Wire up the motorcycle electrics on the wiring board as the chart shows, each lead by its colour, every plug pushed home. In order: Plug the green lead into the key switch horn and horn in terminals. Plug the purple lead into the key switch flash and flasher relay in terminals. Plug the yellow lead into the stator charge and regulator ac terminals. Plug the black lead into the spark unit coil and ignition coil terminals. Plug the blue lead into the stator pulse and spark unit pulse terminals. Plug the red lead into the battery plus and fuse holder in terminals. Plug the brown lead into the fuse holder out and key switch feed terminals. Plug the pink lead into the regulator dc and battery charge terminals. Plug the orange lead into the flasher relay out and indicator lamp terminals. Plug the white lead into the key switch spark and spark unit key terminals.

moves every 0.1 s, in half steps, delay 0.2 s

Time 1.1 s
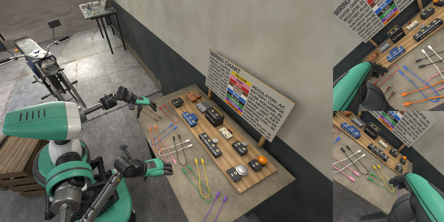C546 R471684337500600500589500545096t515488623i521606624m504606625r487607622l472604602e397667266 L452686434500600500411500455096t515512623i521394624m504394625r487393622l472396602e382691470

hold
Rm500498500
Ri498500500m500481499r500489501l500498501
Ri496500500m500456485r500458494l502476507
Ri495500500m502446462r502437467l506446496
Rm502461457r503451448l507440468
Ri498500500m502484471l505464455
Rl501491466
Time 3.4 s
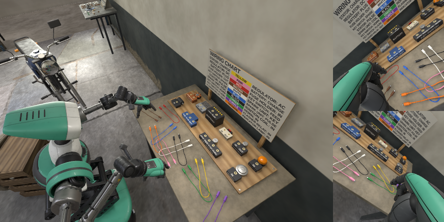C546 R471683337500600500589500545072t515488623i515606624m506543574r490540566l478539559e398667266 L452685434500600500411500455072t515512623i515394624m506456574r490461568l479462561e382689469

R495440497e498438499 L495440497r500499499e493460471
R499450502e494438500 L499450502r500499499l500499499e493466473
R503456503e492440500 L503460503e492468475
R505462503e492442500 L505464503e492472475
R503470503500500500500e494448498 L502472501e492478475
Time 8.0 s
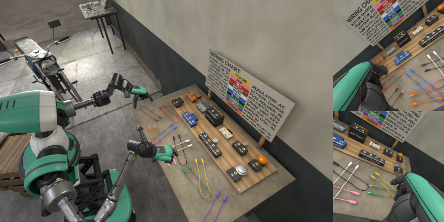C546 R481688357498600509598500520072t515488623i515606624m506543574r490540566l478539559e417666277 L448669440501600500412501453059t515504625i515404626m506456574r490460566l479461560e374677467

L442524590496490499500t500490490i500513485e409486591
L441524590496490499500t501489483i501511484e400480585
L441524590496490499500t500491487i501510491e400486572
L440526592496490499500t500489492i501510497e404502555
L440528592496490499500t500489498i501511500e406516543
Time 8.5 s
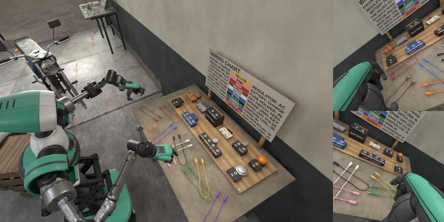C546 R480687358498600509598500521072t515488623i515606624m506543574r490540566l478539559e417666277 L433676462503600497416501445030t516485609i516424608m506456574r490460566l479461560e351674489

L440528593496488499500t502489499i501505500
L440528593498488499500t501492500i500505500
L440528592498490499500i501504500
L442526590498490499500t500501500i500501500
L449522580498492499500t500500498i501506498m500500499r500500499l500500499
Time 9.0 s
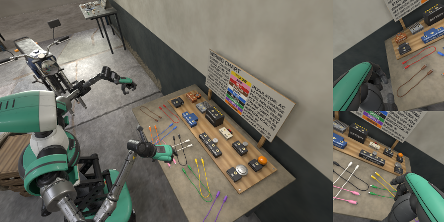C546 R480687358498600509598500521072t515488623i515606624m506543574r490540566l478539559e417665277 L418683485505600495422500438010t517471607i517435608m506457574r490460566l479461560e326677497

L459518566499492498500t500501500i500501500m500500501l501500500
L471512546t500499499i500502499m500500501
L481508532500496500500t501492497i501506497m500500498r500499498l500500499
L491504516t500498500i500499500m500499500r500500501l499500500
Lm500500501r500500501l500500501
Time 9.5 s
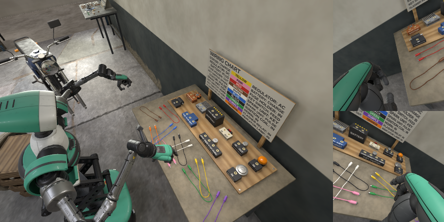C546 R480687358498600509598500521072t515488623i515606624m506543574r490540566l478539559e417665277 L409687500506600494425501434008t517471606i518438607m506457574r490460566l479461559e312677498

hold
Ll501500500
hold
L503502490
L507510473500502500500
L514520448502504501500
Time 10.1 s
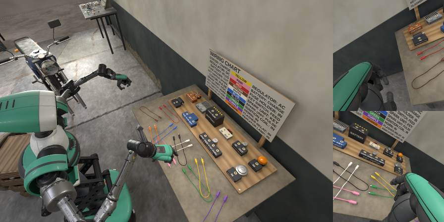C546 R480687358498600509598500521072t515488623i515606624m506543574r490540566l478539559e417665277 L408688501506600494426500433007t517469606i518437607m506457575r490460566l479461560e310676498

L519528422501506502500
L523532407501506502500
L527538400503508503500
L528540398504508501500
L526540395504508501500
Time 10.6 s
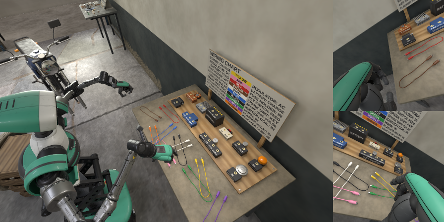C546 R480687358498600509598500520072t515488623i515606624m506543574r490540566l478539559e417665277 L413695482504600496423500437007t517469606i518437607m506457575r490460566l479461560e319681497

L524538395501508502500
L522540394501508502500
L522540396503508503500
L526540397503508503500e573522466
L528538398503508503500e574518462
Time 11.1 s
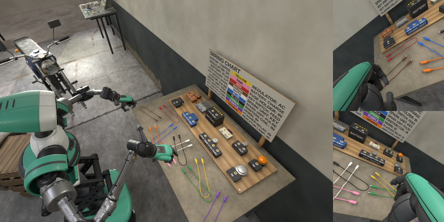C546 R480687358499600509598500520072t515488623i515606624m506543574r490540566l478539559e417665277 L419704458503600498419501442007t517469606i518437607m506457575r490460566l479461560e333688493

L528538398502506501500e574520456
L524538395502506501500e572522449
L526536395502508501500
L526534397504508501500
L526534397503508503500
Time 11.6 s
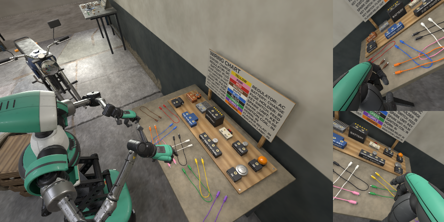C546 R480687358499600509598500520072t515488623i515606624m506543574r490540566l478539559e417666277 L427715429500600501415501447008t517469606i518437607m506457575r490460566l479461560e355694480

L524530405501506502500
L520526418502506501500
L515522438e532502459
L510516455500504500500e524492473
L505510474e516488488
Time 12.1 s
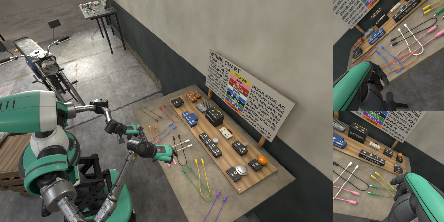C546 R481688358498600509598500520072t515488623i515606624m506543574r490540566l478539559e417666277 L432722408499600503412500452008t517469606i518437607m506457575r490460566l479461560e367697467

L501504488500502500500
hold
L500498500
hold
hold
hold
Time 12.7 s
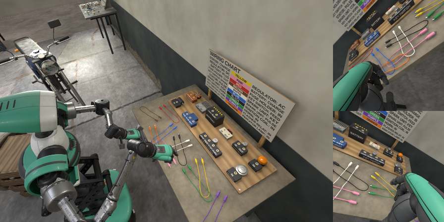C546 R480687358498600509598500521072t515488623i515606624m506543574r490540566l478539559e417666277 L433724404498600503412500453008t517469606i518437607m506457575r490460566l479461560e371695463

B501498500
B506491500
B512482500
B519472501
B525463501
B531454501
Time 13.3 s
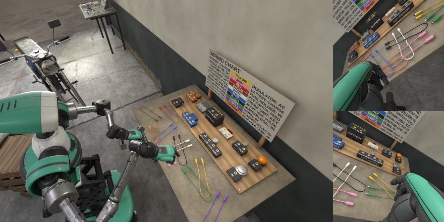C546 R486687354499600508598499521072t515488623i515606624m506543574r490540566l478539559e424666273 L439724400499600503412500453008t517469606i518437607m506457575r490460566l479461560e377696459

B534449500
B537444501
B539442501
B540441501
B539442500
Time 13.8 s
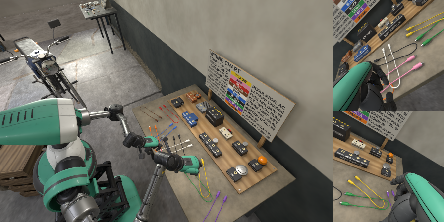C546 R511687341499600509598500521072t515488623i515606624m506543574r490540566l478539559e445666261 L464724387499600503412500453008t517469606i518437607m506457575r490460566l479461560e398696447

B537445501
B533450501
B529457501
B524465500
B518474500
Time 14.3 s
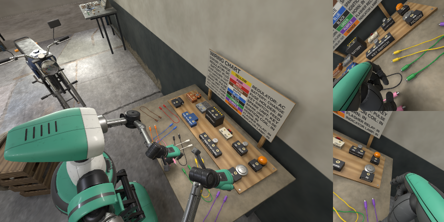C546 R543688323498600509598500521072t515488623i515606624m506543574r490540566l478539559e480666243 L495724369498600503412500453008t517469606i518437607m506457575r490460566l479461560e432695428

B511484500
hold
hold
hold
hold
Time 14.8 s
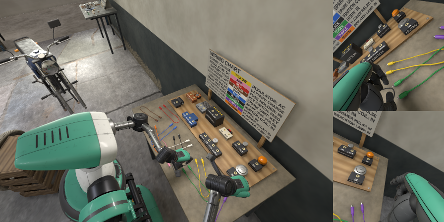C546 R550688319498600509598500521072t515488623i515606624m506543574r490540566l478539559e488666238 L503724365498600503412500453008t517469606i518437607m506457575r490460566l479461560e440695424

hold
hold
hold
hold
L498516499e501494504
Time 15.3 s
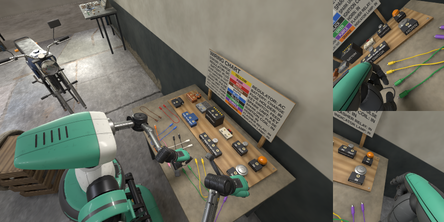C546 R550688319498600509598500521072t515488623i515606624m506543574r490540566l478539559e488666238 L503724365498600503412500453008t517469606i518437607m506457575r490460566l479461560e440696424

L499536496e500490508
L500558494e497502503
L500566492
L498564491
L500550494
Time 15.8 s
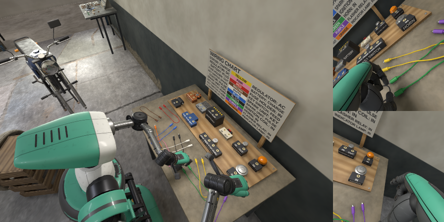C546 R550687320498600509598500521072t515488623i515606624m506543574r490540566l478539559e488666238 L503734364498600503412500453008t517469606i518437607m506457575r490460566l479461560e439696425

L501536498
L500526500
L498518499
L496514499
L496508499
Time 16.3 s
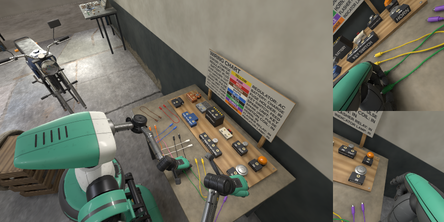C546 R550687320498600509598500521072t515488623i515606624m506543574r490540566l478539559e487666239 L503743363498600503412500453007t517469606i518437607m506457575r490460566l479461560e438700424

hold
hold
Lt500498500i500502501
Lt500496500i500504501
hold
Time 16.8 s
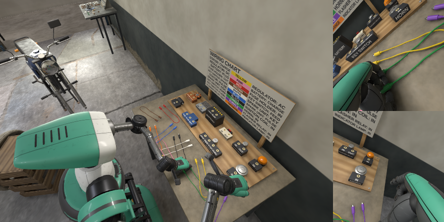C546 R550687320498600509598500521072t515488623i515606624m506543574r490540566l478539559e488666239 L503744363499600503412501453007t517469606i518437607m506457575r490460566l479461560e437701424

L498502499i500504501
Lt500498501i500504501
Lt500501500i500500501
Lt501496497i501505497m500500498r500500499l500500499
Lt502488493i503512493m500500497r500500497l500500497
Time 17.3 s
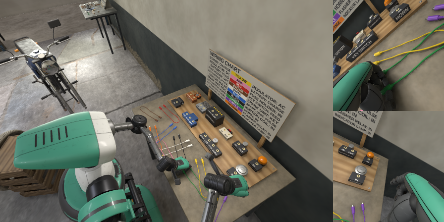C546 R550687320498600509598500521072t515488623i515606624m506543574r490540566l478539559e488666239 L503744363499600503412501453002t517466607i518441608m506457575r490460566l479461560e437700424

L498502499t502483490i503516490m500500497
Li502514492m500500497r500500497l501500497
Lt503484491i501516491m500500497r500500497
Lm500500497r500500497l501499498
Lm500500497r500500497l500500498
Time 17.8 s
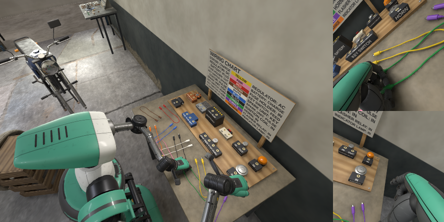C546 R550687320498600509598500521072t515488623i515606624m506543574r490540566l478539559e487666238 L502744363499600503412500453000t517463604i519442606m506457570r490460562l479461556e437701424

L500494500m500500497r500500497l500500498
L500486500
L502470501m500500497r500499498l500499498
L502458501503502497500
L505446503507506489500
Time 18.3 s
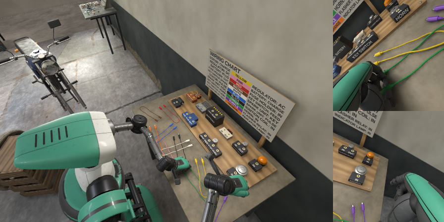C546 R550687320498600509598500521072t515488623i515606624m506543574r490540566l478539559e488666239 L502741363498600503412500453000t518463605i519443607m507457566r490460558l479460553e438700424

L509442511513512483500m500499498r499499499l500499499
L514438516517518476500
L516438517518520472500e498460529
L516438517519520470500m500499500r500499499e496458530
L516438517520520470500
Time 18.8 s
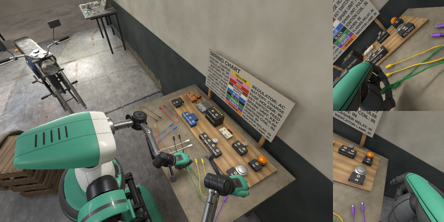C546 R550687320498600509598500521072t515488623i515606624m506543574r490540566l478539559e488666239 L506727366516598513409519464000t518463605i519443607m507456563r490459557l478459551e438693428

L516440517520520470500
L516440517520520470500
L516442519520520470500
L515440521520520470500e479466534
L515442521519520470500e477464533
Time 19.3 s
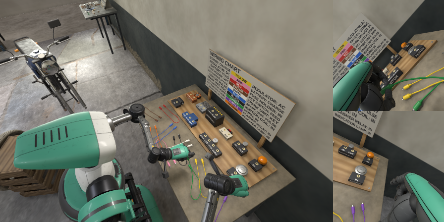C546 R550687320498600509598500521072t515488623i515606624m506543574r490540566l478539559e488666238 L511711371543587525413547486000t518463605i519443607m507455563r490458556l478459551e436684435

L516442519519520470500
L518444519519520470500
L520440520520520472500
L520438520520520472500
L516438519518520472500e467474528
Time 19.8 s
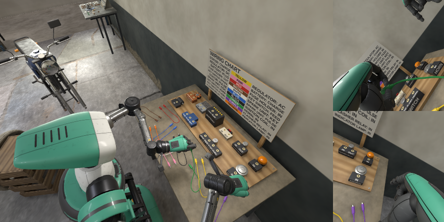C546 R550687320498600509598500521072t515488623i515606624m506543574r490540566l478539559e487666238 L516697376566569529426567508000t518463605i519443607m507455563r490458556l478459551e431678442

L514440518518520472500e466476528
L516442517518520472500e467480524
L518442517517518474500e470486521
L520440520517518474500e470488519
L520440520516518473500e472490517
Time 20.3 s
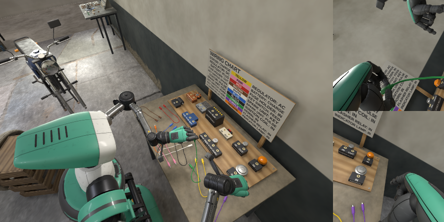C546 R550687320498600509598500521072t515488623i515606624m506543574r490540566l478539559e487666238 L521681380585547526447579531000t518463605i519443607m507455563r490458556l478459551e423672448

L518440519516518471500t502485492i503516489r500499499e473492515
L516440519517520474500
L516438519517520474500
L518438517517518474500
L518438517516518471500e493506504
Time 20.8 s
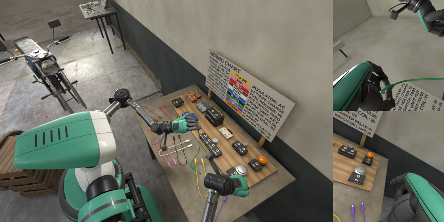C546 R550687320498600509598500521072t515488623i515606624m506543574r490540566l478539559e487666238 L526663385597520515475581552000t518463605i519443607m507455563r490457556l478459551e415669453

L518444517515516475500e495506503
L515458514513514483500
L508470510508508488500
L503486505
hold
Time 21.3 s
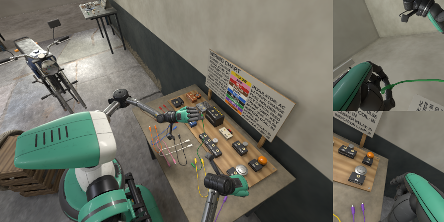C546 R550687320498600509598500521072t515488623i515606624m506543574r490540566l478539559e488666239 L530651388600502505495577564000t518463605i519443607m507455563r490457556l478459551e414670453

hold
hold
hold
hold
Rt500503501i500498501 L498490499
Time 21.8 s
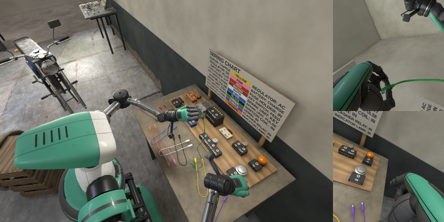C546 R550687320498600509598500521072t515488623i515606624m506543574r490540566l478539559e488666239 L531650389600500504497577564000t518463605i519443607m507455563r490457556l478459551e414671453

Rt500508502i500492502 L498478499
Rt500511501i500488501 L498462499
Rt500512500i500489500 L499452502
Rt500509498i500493498 L499440502e500464500
Rt500509492i500492489 L499430504t503485492i503517488e498456499
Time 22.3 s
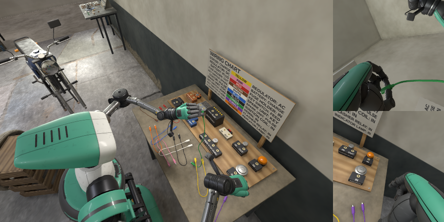C546 R550687320498600509598500521053t515500625i515592626m506543574r490540566l478539559e488666239 L530643389600500504497577564000t517463605i519443607m507455563r490457556l478459551e414668453

Rt500512485i500488482 L498426501e499452498
Rt501510485i501490485 L496424501e497454497
Rt501510490i501490493 L496426499e497454495
Rt501511496i501490499 L498422501e498454493
Ri501495500 L500424500e498452491
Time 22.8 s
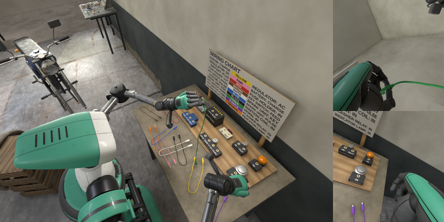C546 R550687320498600509598500521028t516517608i516575608m506543574r490540566l478539559e488666239 L530625389600500504497577564000t518463605i519443607m507455563r490457556l478459551e414657452

R498500501502500501500t501508499i501495500 L500424500e501452488
R492500514510498503500t499498499i500497499 L500424500e497452487
R485502533521498506500t500502498i501492497m500500498r500500498l501501498 L498422499e498452485
R473510555537496510500t500498500i500498500m500500501r499500500l501500500 L498428499e498454483
R468510572549494511500t501503501m500500501r500500501 L498424499e497450481
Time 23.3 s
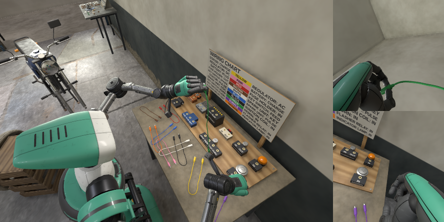C546 R549687322497599513598500522015t517525606i517567607m506543574r490540566l478539559e487665238 L530608389600500504497577564000t518463605i519443607m507455563r490457556l478459551e414647450

R461514583555492513500t500502500i500499500m500500501r500500501l500500501 L498428499e495452480
R457516590556494515500t501509497i502492496m500500497r500501498l500501498 L497438497
R457518596554494515500t500500499i500499500m500501500r500501500l500500501 L498452499
R459518599546494513500t500499501i499503502m500500501r500500501l500500501 L498466501
R467518591529496506500m500500502 L499482504
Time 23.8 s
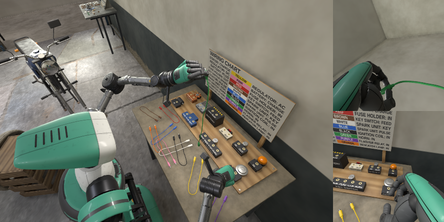C546 R538691345484582555596501527006t518531605i519560605m506543573r490541565l479539558e486669236 L530590389600500504497577564000t518463605i519443607m507455563r490457556l478459551e413634445

R473514578
R480510557504500501500i500501500
R485506540 L500500500
R493504519
hold
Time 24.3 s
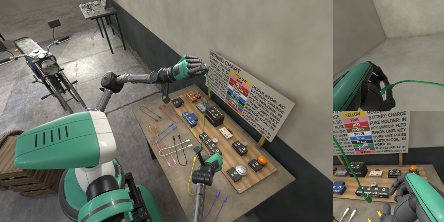C546 R532694363480573565596500529011t517528606i518565608m506543574r490540566l479539560e492673244 L530588389600500504497577564000t518463605i519443607m507455563r490457556l478459551e413633444

R500500500
hold
hold
hold
hold
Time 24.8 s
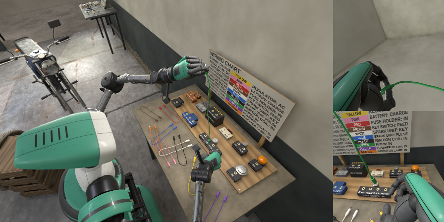C546 R532694364480573565596500529011t517528606i518565608m506543574r490540566l479539560e492674245 L530588389600500504497577564000t518463605i519443607m507455563r490457556l478459551e413633444

hold
hold
hold
hold
Lt502485493i504517487
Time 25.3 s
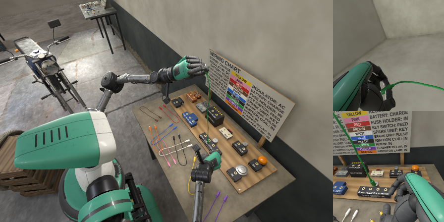C546 R532694364480573565596500529011t517528606i518565608m506543574r490540566l479539560e492674245 L530588389600500504497577564000t518463605i519443607m507455563r490457556l478459551e413633444

hold
hold
hold
hold
hold
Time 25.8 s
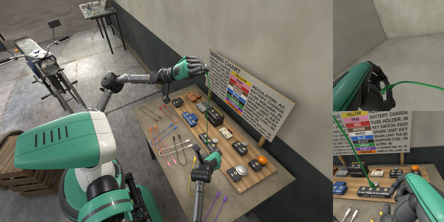C546 R532694364480573565596500529011t517528606i518565608m506543574r490540566l479539560e492674245 L530588389600500504497577564000t518463605i519443607m507455563r490457556l478459551e413633444

hold
hold
hold
hold
hold
